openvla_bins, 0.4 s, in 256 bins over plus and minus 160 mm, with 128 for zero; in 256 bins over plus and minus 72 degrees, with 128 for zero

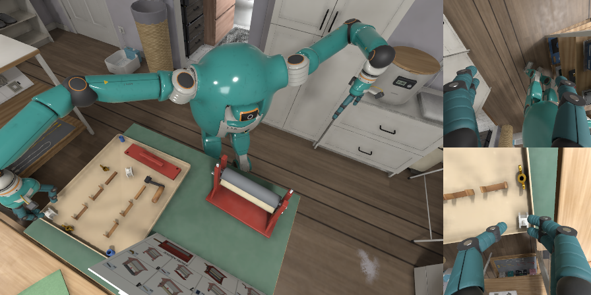R -578 192 688, -4 58 81, -53 68 -51, 34, tips 0 -26 146, 12 25 147, -12 25 146. L 524 -167 893, -5 59 81, -76 51 -41, 126, tips 0 75 145, 12 -74 147, -12 -74 147. Base. Camera 782, 5 -58 -81

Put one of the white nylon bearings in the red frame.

115 132 132 128 128 128 69 128 128 128 128 128 128 128 128 128 128 128 128 128 128 128 255 128 128 128 128 128 128 128 128 128 128 128 128
